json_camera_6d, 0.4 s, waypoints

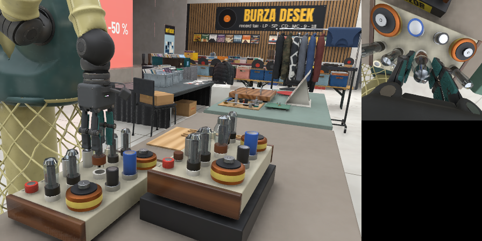R -211 50 732, -5 97 25, -39 21 -90, 43. Base. Camera 409, 4 -97 -25
{"arm": {"position": [-0.211, 0.050, 0.732], "rotation": [0.920, 0.137, -0.367, -0.389, 0.212, -0.897], "gripper": 0.043}, "base": [0.000, 0.000, 0.000]}

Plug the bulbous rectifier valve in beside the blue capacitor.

{"arm": {"position": [-0.212, 0.057, 0.734], "rotation": [0.920, 0.136, -0.367, -0.389, 0.213, -0.896], "gripper": 0.033}, "base": [0.000, 0.000, 0.000]}
